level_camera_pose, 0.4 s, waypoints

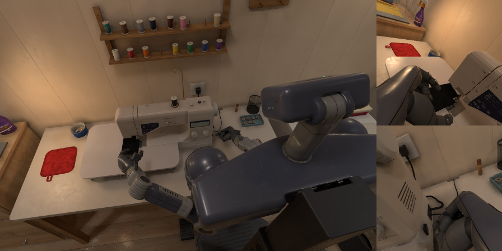R 131 942 708, -81 54 22, 27 0 96, 0, tips 22 45 81, 17 48 125, 6 44 75, -10 40 66, -22 38 59. L -276 797 516, 16 47 87, 98 -1 -17, 32, tips 16 -14 125, 15 -79 126, 7 -44 74, -10 -41 66, -22 -39 59. Base. Camera 1749, -3 77 64, 100 4 0
R533736427419554522527500596000t500500500i500500500m500500500r500500500l500500500 L431699379516547587598499483032t500500500i500500500m500500500r500500500l500500500 B500500500

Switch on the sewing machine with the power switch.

R530736428l500500501
